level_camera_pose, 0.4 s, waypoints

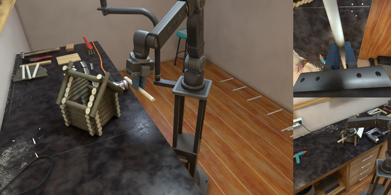R -49 446 740, -14 98 -14, 85 19 50, 15. Camera 701, -2 56 83, 100 4 0
R488612435486598486585519550015

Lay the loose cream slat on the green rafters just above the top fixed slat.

R470599470479593471565535567000
